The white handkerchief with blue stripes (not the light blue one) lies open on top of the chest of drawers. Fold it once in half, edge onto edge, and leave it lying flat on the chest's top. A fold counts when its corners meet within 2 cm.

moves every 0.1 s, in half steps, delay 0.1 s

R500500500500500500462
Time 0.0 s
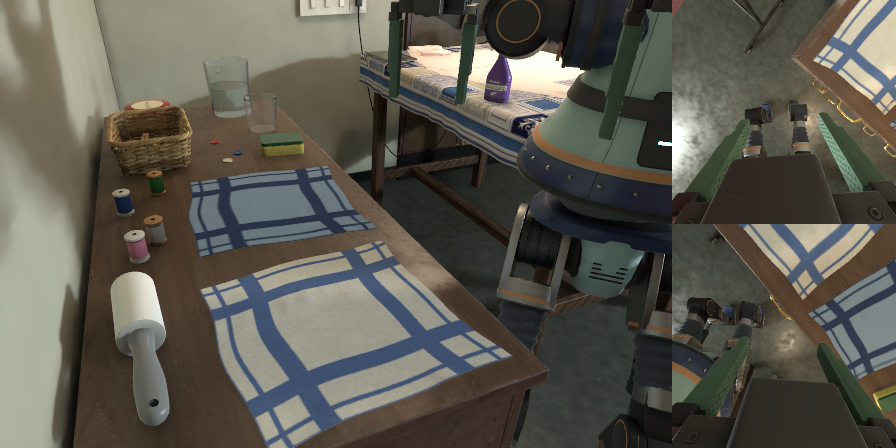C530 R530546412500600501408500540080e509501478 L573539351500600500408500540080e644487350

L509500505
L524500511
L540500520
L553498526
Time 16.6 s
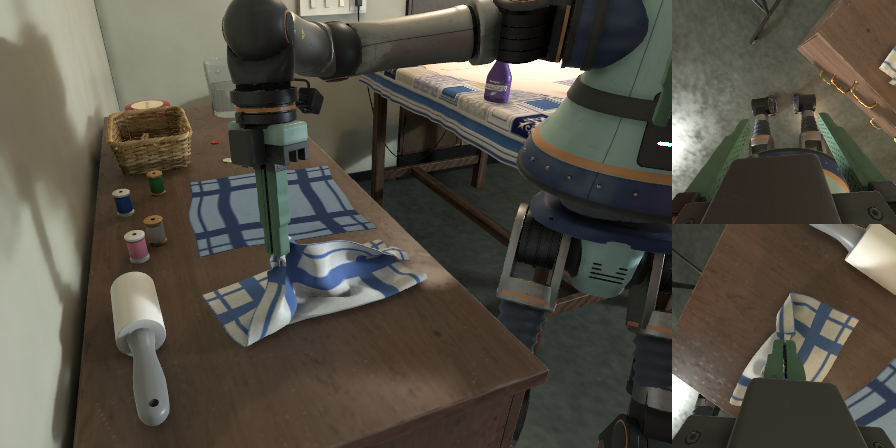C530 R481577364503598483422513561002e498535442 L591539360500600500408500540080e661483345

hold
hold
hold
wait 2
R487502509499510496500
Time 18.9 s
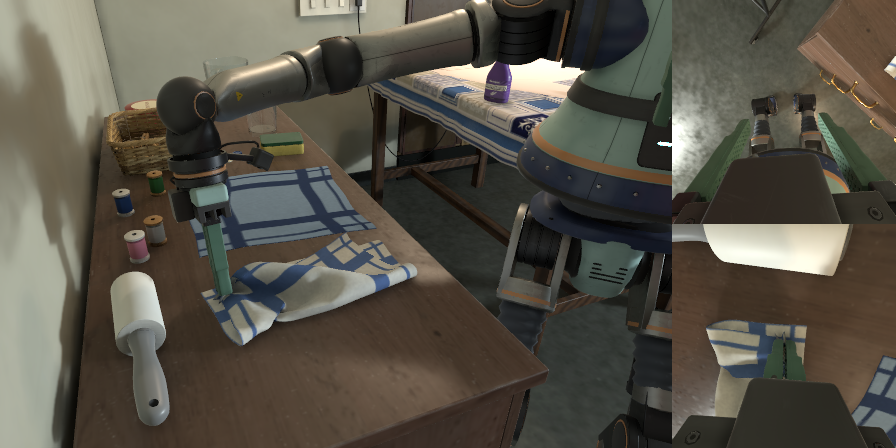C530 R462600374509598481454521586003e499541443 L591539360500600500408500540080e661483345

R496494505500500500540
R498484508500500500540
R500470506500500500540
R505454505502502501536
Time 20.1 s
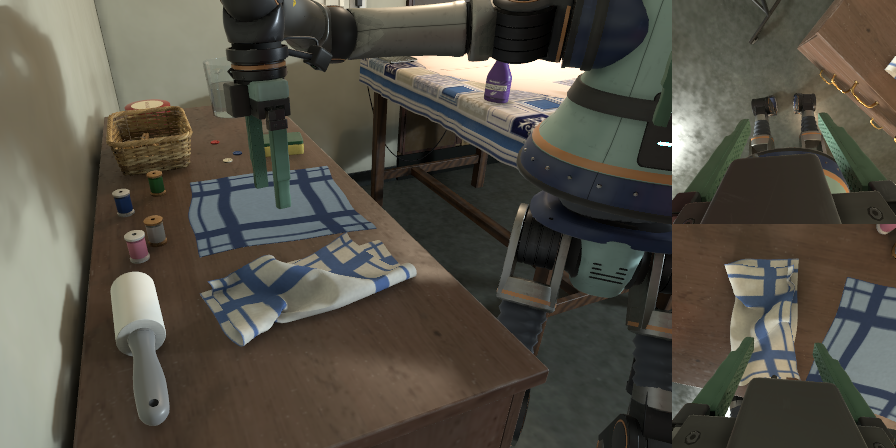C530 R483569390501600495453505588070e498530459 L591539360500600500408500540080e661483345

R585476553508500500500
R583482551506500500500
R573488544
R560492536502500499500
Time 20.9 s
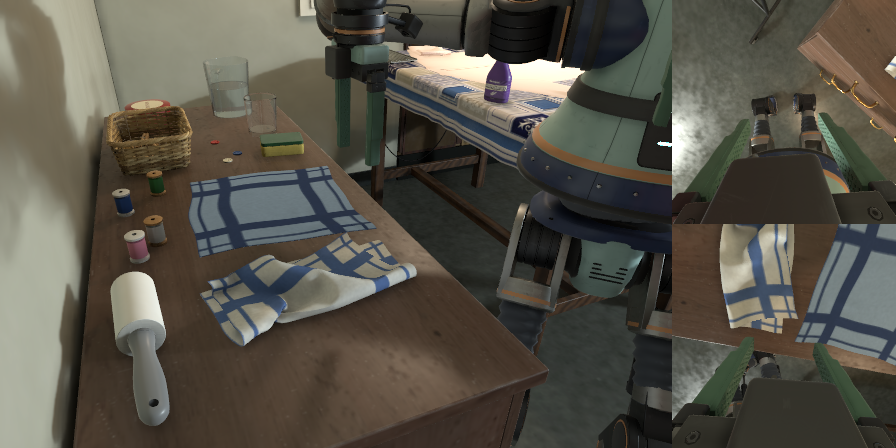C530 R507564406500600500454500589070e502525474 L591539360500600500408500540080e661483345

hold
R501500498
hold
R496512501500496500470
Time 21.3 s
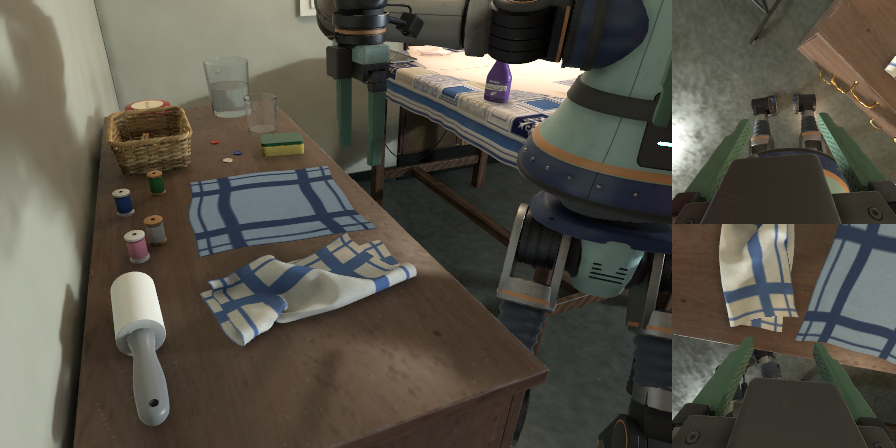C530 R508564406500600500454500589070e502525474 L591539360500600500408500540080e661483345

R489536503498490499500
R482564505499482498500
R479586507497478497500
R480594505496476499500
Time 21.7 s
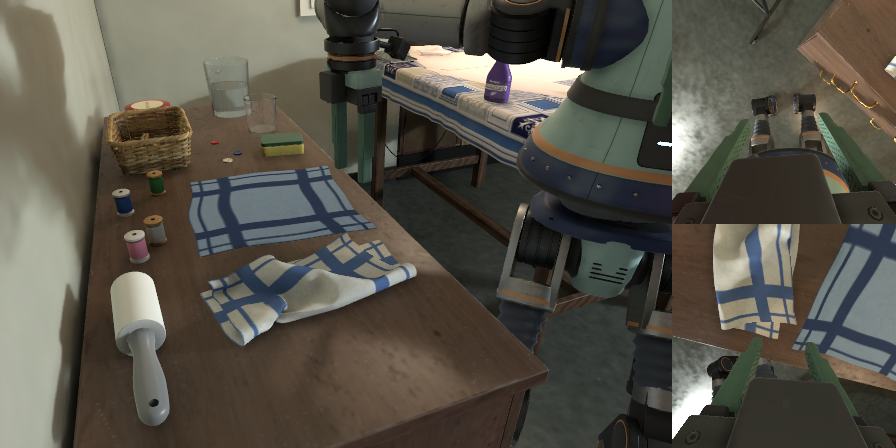C530 R504577407502600499443502582042e504524479 L591539360500600500408500540080e661483345

R487588502496478499500
R494570500496484499500
R498554501496490499500
R499534502
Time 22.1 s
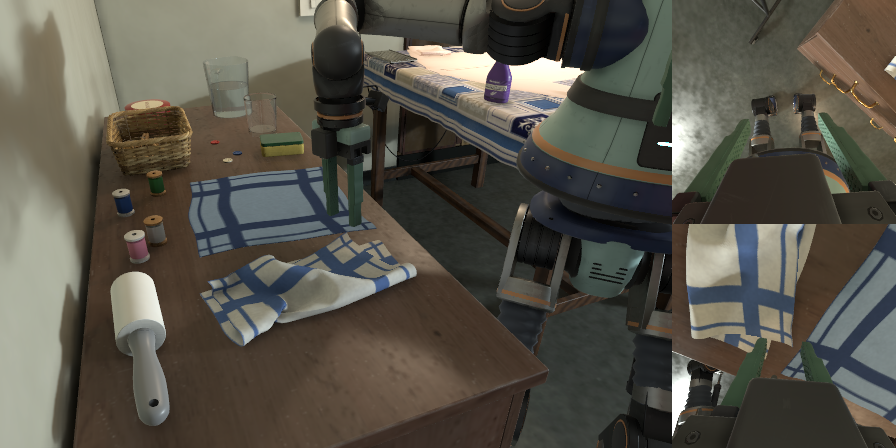C530 R503592407504600497434505575040e505524480 L591539360500600500408500540080e661483345

R500514500
hold
R500500500
R500500500
R500508500
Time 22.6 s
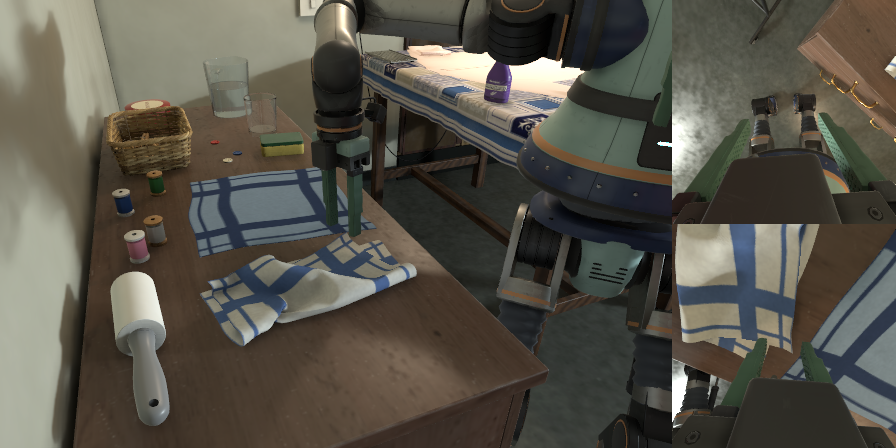C530 R503595407504600496433505574040e505524480 L591539360500600500408500540080e661483345

R501522498
R501532498
R501532498
R501524498499500502500
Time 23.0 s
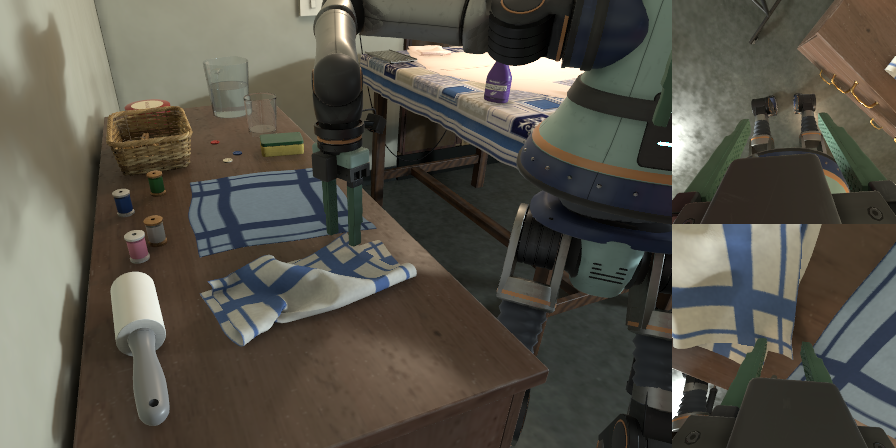C530 R503600407504600496433505574040e504524479 L591539360500600500408500540080e661483345

R500514500
R500512500500500500500
R500510500
R500508500
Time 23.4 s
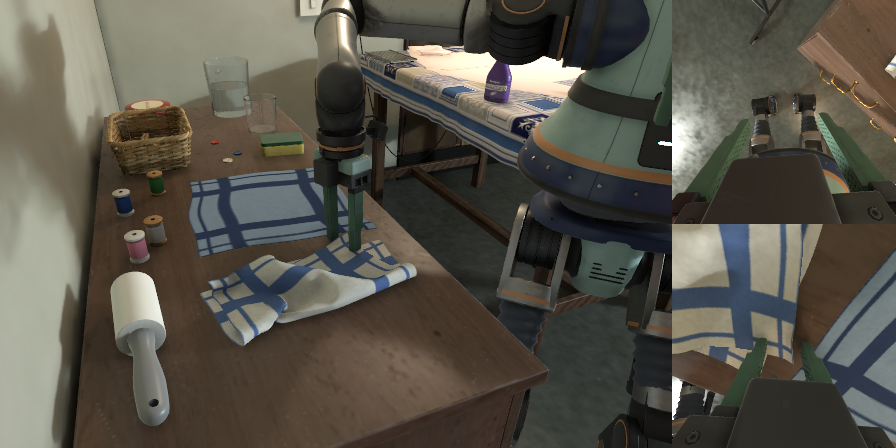C530 R503601407502600497433504574040e504525478 L591539360500600500408500540080e661483345

R500506500
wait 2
R506506493499500498460
R510506488
R515506484
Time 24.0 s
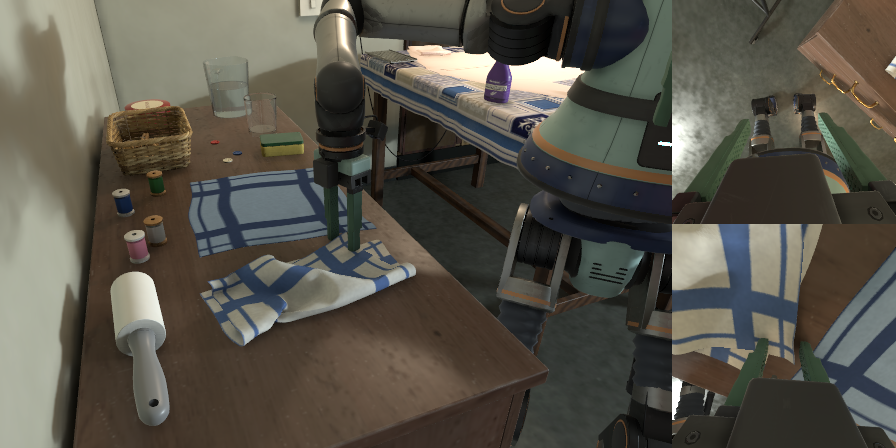C530 R503601407503600497433504574032e504525478 L591539360500600500408500540080e661483345

R515506484
R509506490500500500500
R505506495
hold
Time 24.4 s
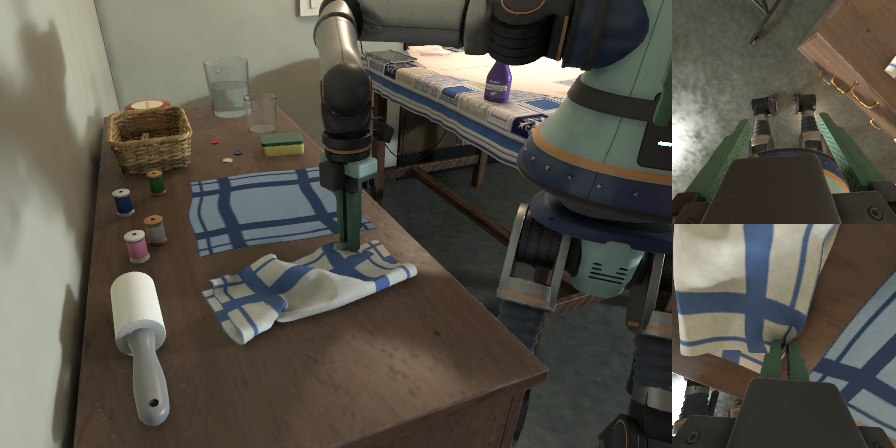C530 R505601404503600496433505574007e503526476 L591539360500600500408500540080e661483345

R502504499
R505492497500502500500
R506474493
R508456486502506499500
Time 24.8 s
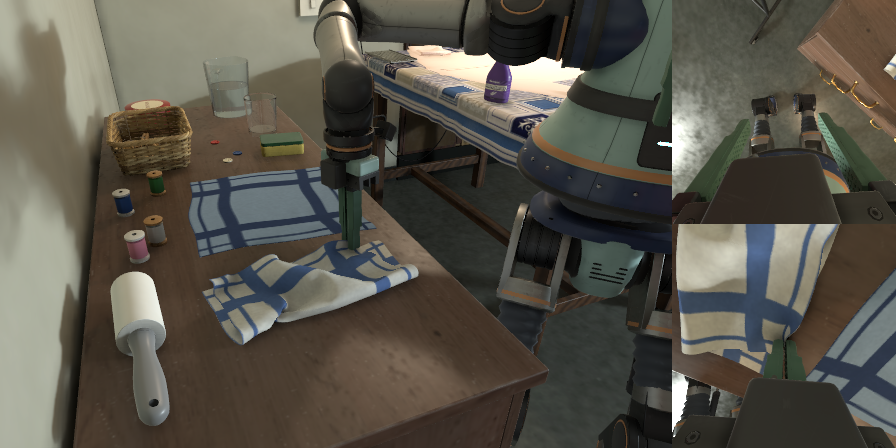C530 R506600403503600496434505575002e503527476 L591539360500600500408500540080e661483345

R507438477502508499500
R512430466500508500500
R516432457500510500500
R521444450502510501500
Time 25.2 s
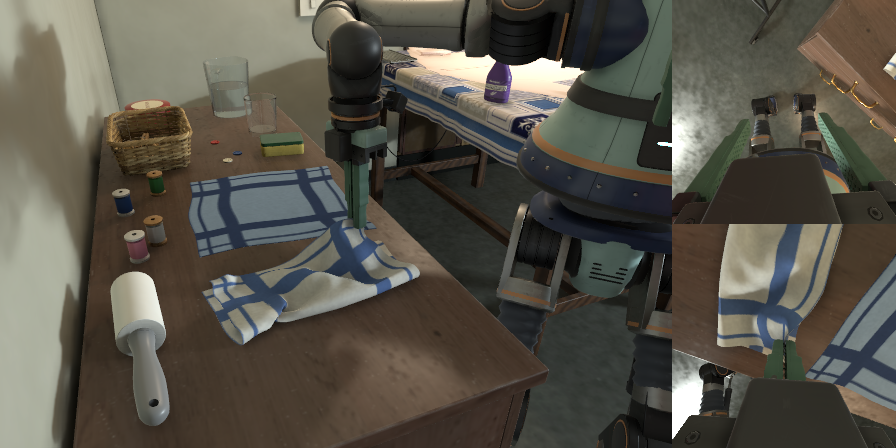C530 R508586397503600496438504579002e501528472 L591539360500600500408500540080e661483345

R521462448502508501500
R521480450502508501500
R518492459500506500500
R510500478
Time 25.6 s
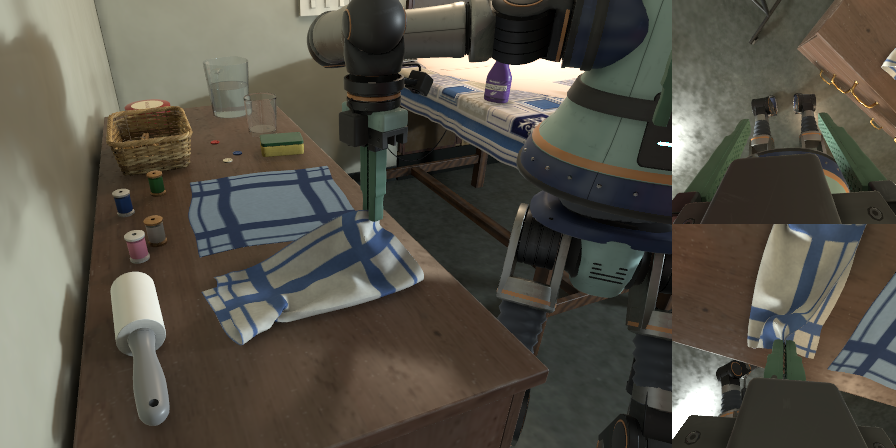C530 R512579386502600498443503582002e498533458 L591539360500600500408500540080e661483345

R504500493
hold
R500500500
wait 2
R505510518500502500500
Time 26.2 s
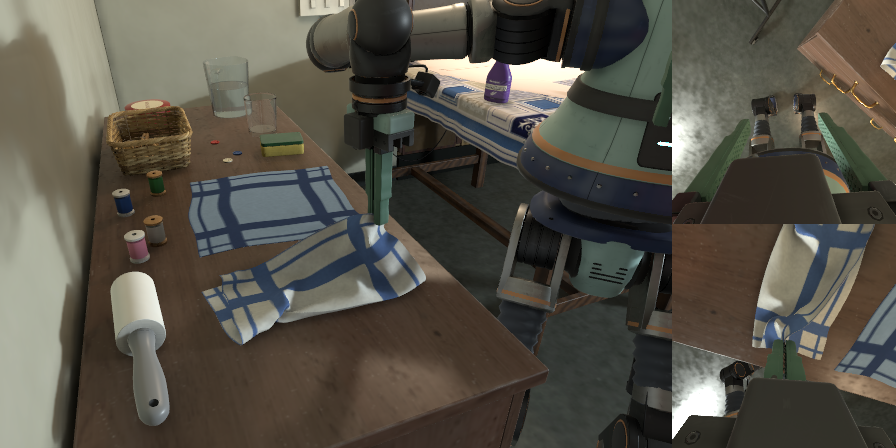C530 R513579385502600497444503583002e498534455 L591539360500600500408500540080e661483345

R510522536502506501500
R515534550502510501500
R513546556504514501500
R510554553503514503500
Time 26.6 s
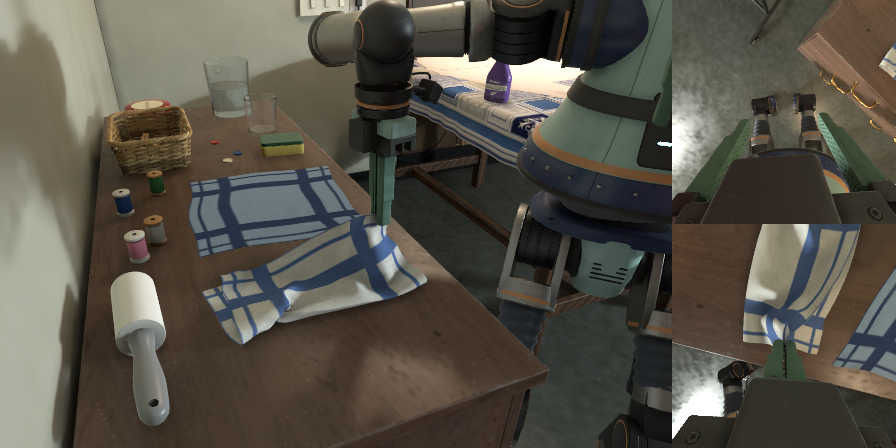C530 R515583391502600498447503585002e499533462 L591539360500600500408500540080e661483345

R504554543501512502500
R502550530502508501500
R499542518502506501500
R499532510
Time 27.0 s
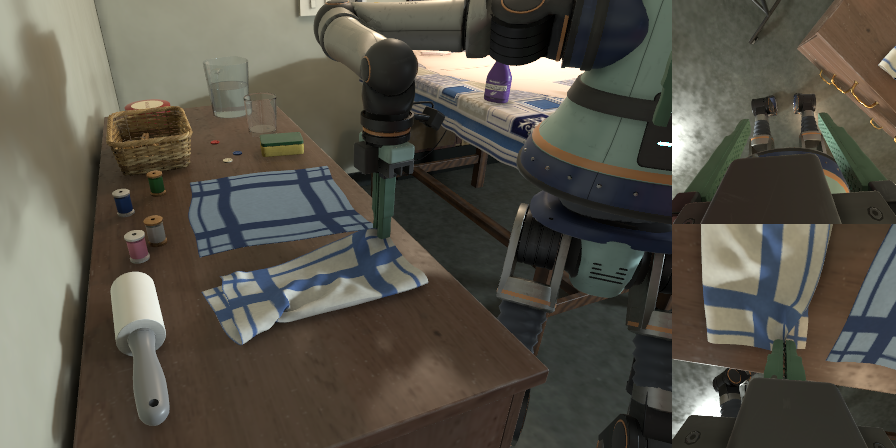C530 R517595401500600500455500589002e501530471 L591539360500600500408500540080e661483345

R498522506
R499512504
hold
hold
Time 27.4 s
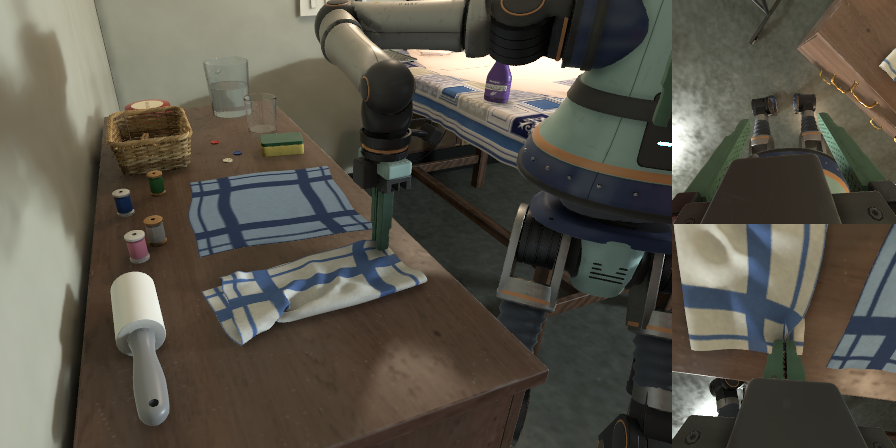C530 R516600402500600500456500590002e501530472 L591539360500600500408500540080e661483345

hold
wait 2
R498500499500500500540
R498498501500500500540
R499492504500500500540
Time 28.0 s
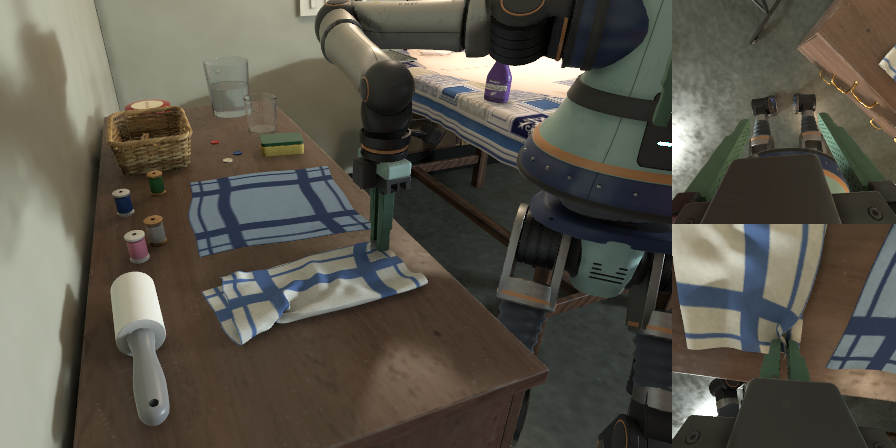C530 R516600403500600500456500590012e501530472 L591539360500600500408500540080e661483345

R499484504500500500540
R498470501500500500534
R494454498
R481436493
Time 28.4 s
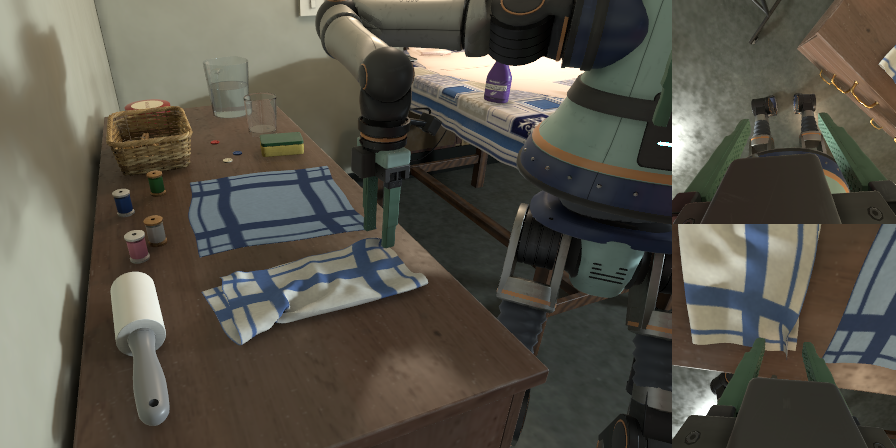C530 R516595403500600500456500590048e502529473 L591539360500600500408500540080e661483345

R463430485
R438444476501500498500
R418466468
R404484464
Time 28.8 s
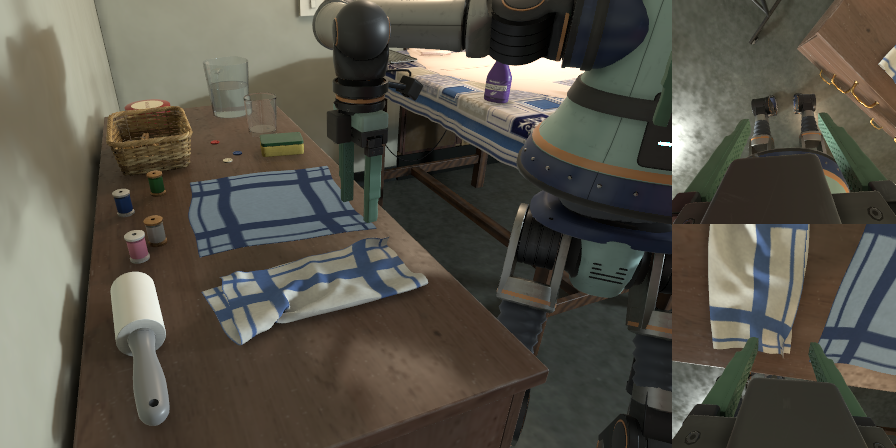C530 R505582399500600500456500590060e501529471 L591539360500600500408500540080e661483345

R400498463
R402506466e490510454
R404510466e493512450
R411510468e495512451
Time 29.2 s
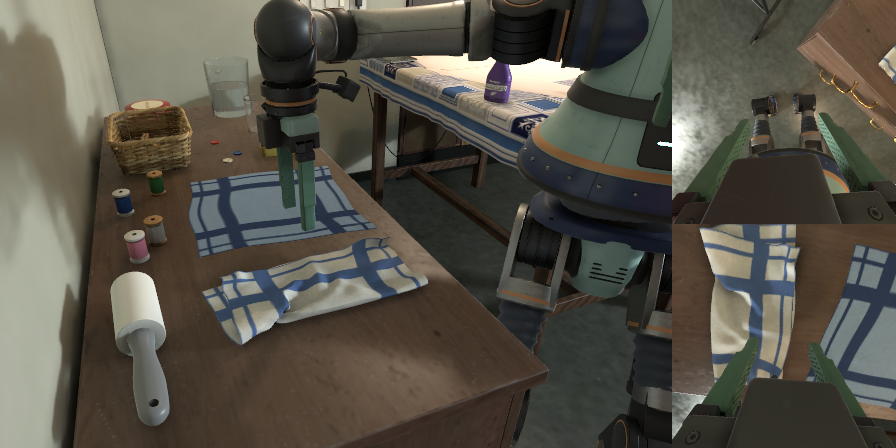C530 R484581391501600501456500590060e499532461 L591539360500600500408500540080e661483345

R428514475499500502500e497512453
R441510481
R456510485
R476506491
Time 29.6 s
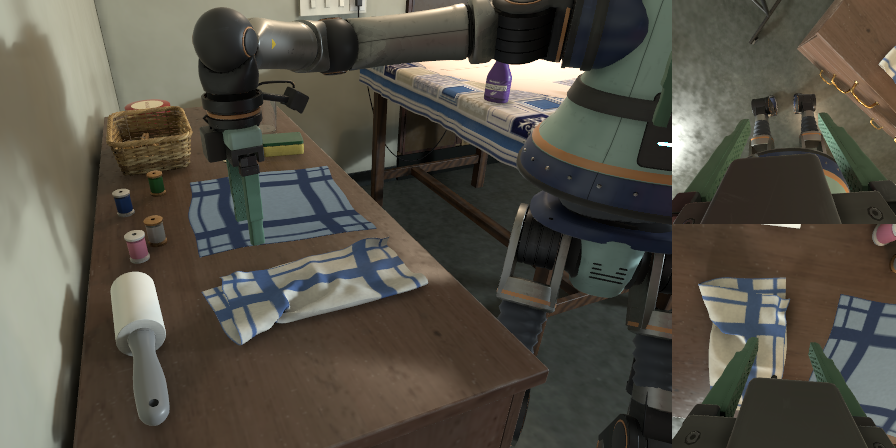C530 R469583386501600500456500590060e498535451 L591540360500600500408500540080e661483345

R490502497
hold
hold
R497516497502500501472
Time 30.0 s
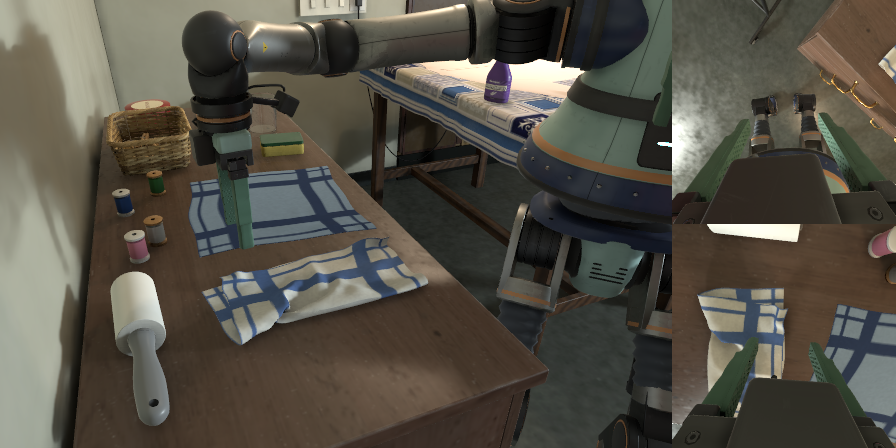C530 R467584385500600500456500590060e498535448 L591539360500600500408500540080e661483345

R491532493
R490542493504500501500
R491544495505500504500
R495540496
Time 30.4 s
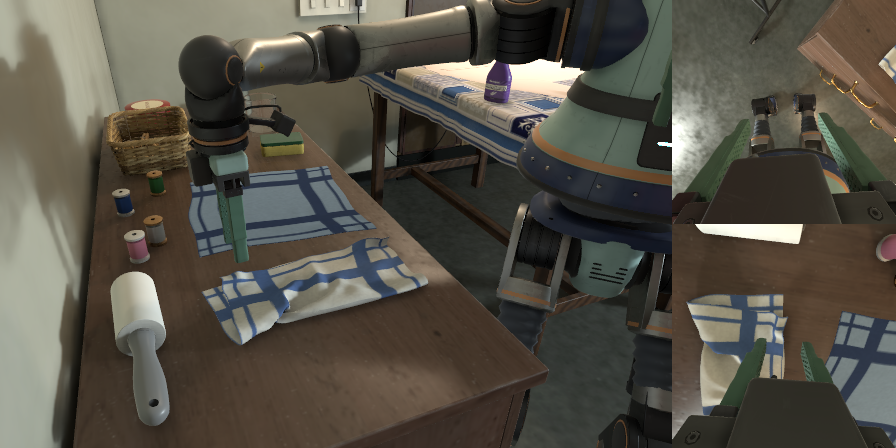C530 R465591384499600503456497590037e498537446 L591539360500600500408500540080e661483345

R496530499501500502500
R498514499
R500504500
hold
